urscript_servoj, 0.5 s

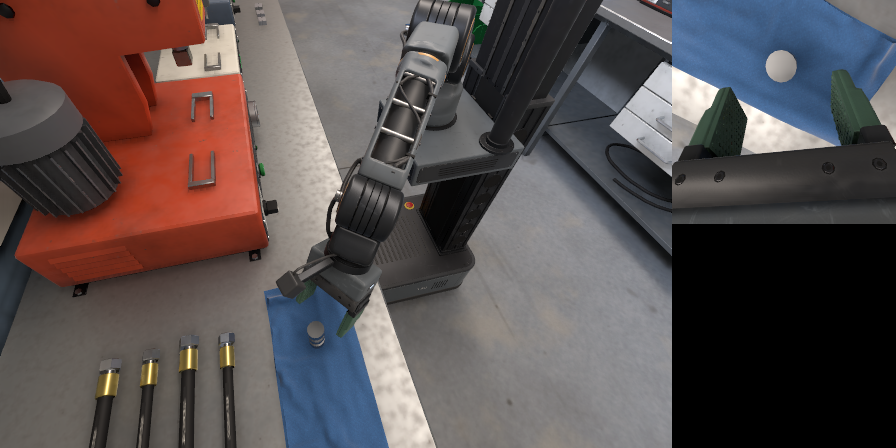R joints -53 54 55 -11 45 -157, 490 538 96, 37 27 -89, 60 -80 1, 73. Torso joints 504. Camera 525 728 578, -15 -58 -80, -97 24 1
servoj([-0.9337, 0.9477, 0.9631, -0.1979, 0.7779, -2.7437])
rq_move(58)
set_torso([0.504])

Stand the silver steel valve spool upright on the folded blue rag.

servoj([-0.9329, 0.5213, 1.5180, -0.2271, 0.6579, -2.7011])
rq_move(9)
